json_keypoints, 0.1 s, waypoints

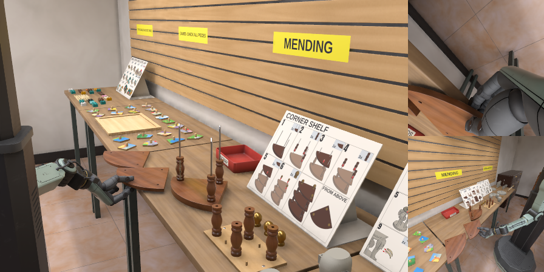R 484 -303 7, 55 -83 8, 9 -3 -99, 5, tips 20 41 149, 32 64 151, 9 66 149, -13 52 67. Base. Camera -853 -311 576, 94 -18 -29, -19 -98 0
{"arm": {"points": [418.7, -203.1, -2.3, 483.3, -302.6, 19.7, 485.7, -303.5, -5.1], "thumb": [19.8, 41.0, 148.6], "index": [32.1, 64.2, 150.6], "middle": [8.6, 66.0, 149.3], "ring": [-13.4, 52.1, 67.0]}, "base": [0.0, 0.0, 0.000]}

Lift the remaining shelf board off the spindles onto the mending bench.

{"arm": {"points": [418.0, -203.1, -5.0, 482.8, -302.7, 14.8, 484.7, -303.4, -5.1], "thumb": [30.1, 92.4, 119.4], "index": [23.8, 36.3, 136.2], "middle": [5.7, 41.5, 134.5], "ring": [-13.4, 51.2, 66.9]}, "base": [-0.1, 0.0, 0.001]}
